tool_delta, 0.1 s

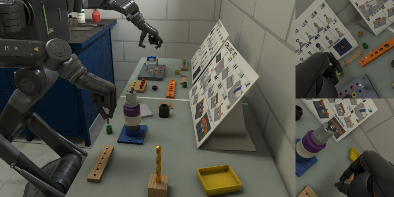R -124 383 638, 12 98 -18, 99 -11 7, 0, tips 15 39 125, 16 55 126, 7 45 64, -10 42 57, -22 41 52. L 10 362 1261, 0 100 0, -99 0 14, 33, tips 15 -14 108, 16 -80 109, 6 -44 74, -10 -41 66, -22 -40 60. Base. Camera 1334, 0 46 89, 100 1 0

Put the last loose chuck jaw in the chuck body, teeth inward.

R511512484507496536500t501508497i501492496m500499500r500499500l501499501 L500500500500500500501t500500500i500500500m500500500r500500499l500500500 B500500500
